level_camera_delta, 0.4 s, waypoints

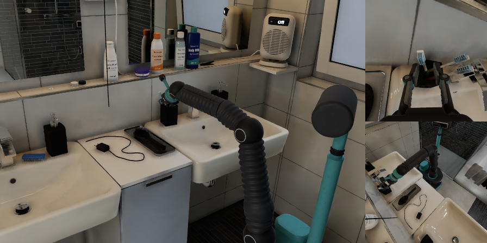R -59 607 1619, -26 50 82, 81 -34 47, 34. Camera 749, 2 41 91, 100 -4 0

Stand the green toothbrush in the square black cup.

R527460417
